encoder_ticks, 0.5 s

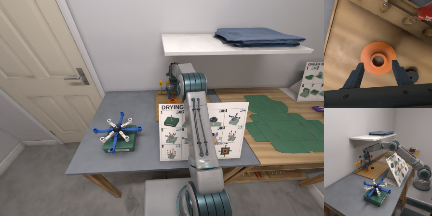R joints -3 48 -2 63 2 69 -28, 709 26 62, 0 0 -100, 49 -87 0, 57. Torso joints 460. Base. Camera 6 146 616, 72 -4 -69, -5 -100 0
2009,2597,2022,2761,2067,2832,1730,57,460,0,0,2048

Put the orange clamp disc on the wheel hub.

2011,2609,2023,2785,2067,2795,1728,57,460,0,0,2048
